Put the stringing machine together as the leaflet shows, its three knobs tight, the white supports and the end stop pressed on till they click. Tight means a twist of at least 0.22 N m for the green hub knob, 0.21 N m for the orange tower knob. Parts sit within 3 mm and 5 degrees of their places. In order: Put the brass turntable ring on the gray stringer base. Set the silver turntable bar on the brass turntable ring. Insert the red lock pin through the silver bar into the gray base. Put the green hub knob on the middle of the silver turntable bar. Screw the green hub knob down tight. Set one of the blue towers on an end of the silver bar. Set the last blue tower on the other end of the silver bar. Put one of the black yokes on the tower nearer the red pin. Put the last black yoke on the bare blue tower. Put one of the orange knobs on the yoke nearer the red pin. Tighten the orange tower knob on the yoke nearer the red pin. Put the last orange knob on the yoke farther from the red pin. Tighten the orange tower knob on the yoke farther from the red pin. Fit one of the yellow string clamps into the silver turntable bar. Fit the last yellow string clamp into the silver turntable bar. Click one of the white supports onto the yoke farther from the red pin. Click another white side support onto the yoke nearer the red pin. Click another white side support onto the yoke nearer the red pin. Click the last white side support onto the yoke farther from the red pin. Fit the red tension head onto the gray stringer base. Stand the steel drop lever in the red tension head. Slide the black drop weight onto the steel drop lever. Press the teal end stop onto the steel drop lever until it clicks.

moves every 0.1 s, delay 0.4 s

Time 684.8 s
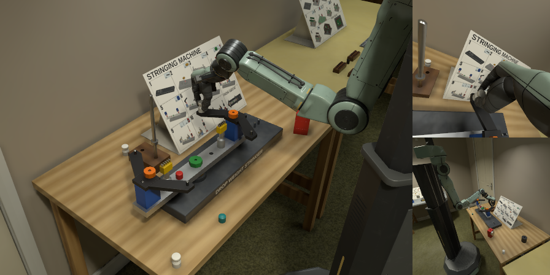C536 R497681535496600504454494588002t519541648i522572649m509554576r486551568e591645471

hold
R499501500
R499500500
hold
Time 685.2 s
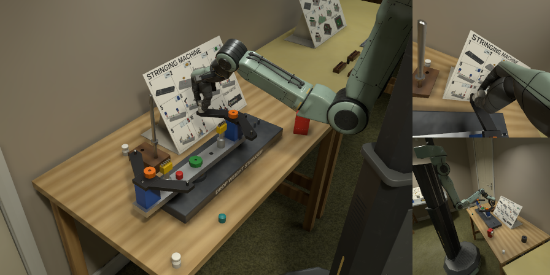C536 R497681536496600504454494588002t519541648i522571649m509554576r486551568e591645471

R499499500
hold
R499498500
hold
R498498500
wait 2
R499499500t502515496i502487496
R499500500t500502499i500498499
Rt500499500i500501500
hold
Rt501500500
Rt501500500i500501500
Rt501497500i500504500
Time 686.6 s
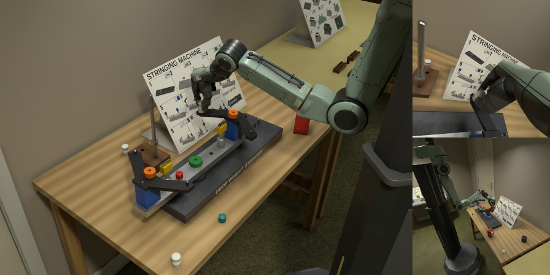C536 R496681536496600504454494588005t518539648i522573650m509554576r486551568e591645471

Rt501491500i498509500m500500502r500498505
Rt502487500i498512500m500498509r500499506
Rt501491500i498508500m500498509r500499506
Rt500497500m499499509r500499506
Rm499501505r500499505
Rm500500503r500499504
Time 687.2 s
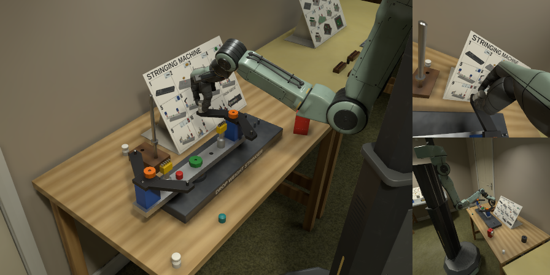C536 R496681535496600504454494588012t519534648i521577650m509554576r486551569e591645471

Rm500501502
R500499500
R500497500
R500492500
